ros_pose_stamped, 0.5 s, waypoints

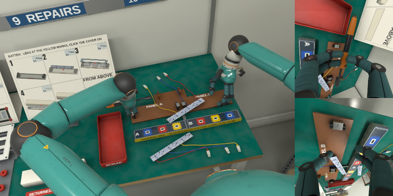R 579 -140 48, -21 33 -92, -96 -24 13, 55, tips 0 -37 146, 12 35 146, -12 35 146. L 581 220 122, 44 5 -90, 88 19 44, 6, tips 0 12 129, 12 -9 130, -12 -13 129. Base. Camera -82 176 910, 65 -3 -76, -17 -98 -10
right_pose: {position: {x: 0.5785, y: -0.1401, z: 0.0476}, orientation: {x: -0.764, y: 0.614, z: 0.186, w: 0.064}}
right_gripper: {position: 0.0548}
right_thumb: {thumb_x: 0.0000, thumb_y: -0.0367, thumb_z: 0.1457}
right_index: {index_x: 0.0115, index_y: 0.0352, index_z: 0.1461}
right_middle: {middle_x: -0.0115, middle_y: 0.0352, middle_z: 0.1461}
left_pose: {position: {x: 0.5812, y: 0.2202, z: 0.1223}, orientation: {x: 0.614, y: 0.756, z: 0.161, w: 0.159}}
left_gripper: {position: 0.0062}
left_thumb: {thumb_x: 0.0000, thumb_y: 0.0124, thumb_z: 0.1293}
left_index: {index_x: 0.0115, index_y: -0.0086, index_z: 0.1297}
left_middle: {middle_x: -0.0115, middle_y: -0.0132, middle_z: 0.1285}
base: {forward: 0.0000, left: 0.0000, turn_left: 0.000}

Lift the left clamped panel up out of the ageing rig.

right_pose: {position: {x: 0.5853, y: -0.0840, z: 0.0711}, orientation: {x: -0.605, y: 0.796, z: 0.029, w: 0.009}}
right_thumb: {thumb_x: 0.0000, thumb_y: -0.0365, thumb_z: 0.1456}
right_index: {index_x: 0.0115, index_y: 0.0356, index_z: 0.1462}
right_middle: {middle_x: -0.0115, middle_y: 0.0356, middle_z: 0.1462}
left_pose: {position: {x: 0.5812, y: 0.2204, z: 0.1220}, orientation: {x: 0.615, y: 0.755, z: 0.162, w: 0.160}}
left_gripper: {position: 0.0000}
left_thumb: {thumb_x: 0.0000, thumb_y: 0.0016, thumb_z: 0.1233}
left_index: {index_x: 0.0115, index_y: 0.0055, index_z: 0.1206}
left_middle: {middle_x: -0.0115, middle_y: -0.0068, middle_z: 0.1251}
